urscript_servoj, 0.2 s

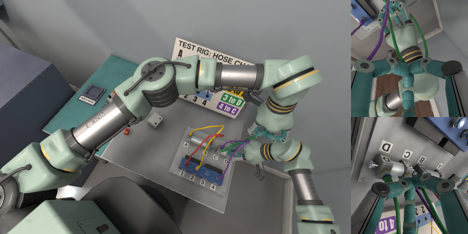R joints 78 31 -81 71 -99 93 79, 563 -115 97, -16 49 -86, -27 81 51, 0, tips 0 -1 145, 9 6 145, -9 6 145. L joints 104 -4 -83 55 -110 101 48, 581 -134 317, 11 -32 -94, 95 32 0, 0, tips 0 7 135, 8 -4 130, -6 -6 135. Torso joints 381. Base. Camera 223 -6 765, 41 25 -88, 65 -76 9
servoj([1.3527, 0.5451, -1.4203, 1.2399, -1.7361, 1.6253, 1.3855]) # right
rq_move(255) # right
set_thumb([0.000, -0.001, 0.145]) # right
set_index([0.009, 0.006, 0.145]) # right
set_middle([-0.009, 0.006, 0.145]) # right
servoj([1.8167, -0.0642, -1.4404, 0.9620, -1.9143, 1.7584, 0.8394]) # left
rq_move(255) # left
set_thumb([0.000, 0.007, 0.135]) # left
set_index([0.008, -0.004, 0.130]) # left
set_middle([-0.006, -0.006, 0.135]) # left
set_torso([0.381])
set_base([0.000, 0.000, 0.0000])

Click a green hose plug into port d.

servoj([1.3543, 0.5553, -1.4188, 1.2572, -1.7383, 1.6249, 1.4034]) # right
set_thumb([0.000, 0.005, 0.143]) # right
set_index([0.003, 0.002, 0.142]) # right
set_middle([-0.002, 0.001, 0.142]) # right
servoj([1.8151, -0.0584, -1.4396, 0.9774, -1.9159, 1.7569, 0.8494]) # left
set_thumb([0.000, -0.004, 0.126]) # left
set_index([0.002, -0.001, 0.125]) # left
set_middle([0.008, 0.005, 0.122]) # left
set_base([0.000, 0.000, 0.0003])
